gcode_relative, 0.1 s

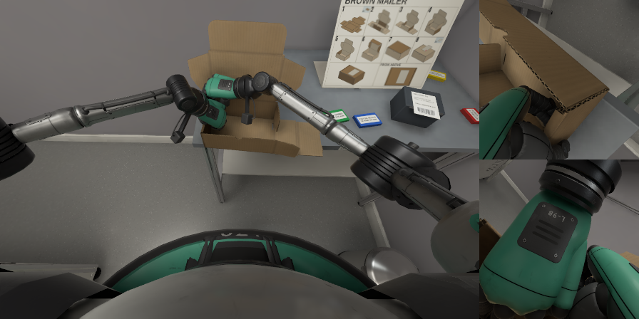R 560 101 77, 35 38 -86, 10 90 43, 0, tips 21 44 80, 16 56 127, 6 44 74, -10 40 66, -22 39 60. L 517 107 31, 56 32 -77, 6 90 42, 10, tips 13 -35 123, 24 -61 125, 6 -59 124, -10 -43 56, -22 -42 51. Base. Head 0 57. Camera 86 0 515, 50 0 -87, 0 -100 0

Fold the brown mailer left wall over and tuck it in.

T1 G91 G1 X0.2 Y-1.1 Z2.8 A-0.4 B0.3 C-0.3 S0.0
T1 M100 (index) 0.4 -1.2 0.0
T2 G91 G1 X0.0 Y0.0 Z0.0 A0.0 B0.0 C0.0 S0.0
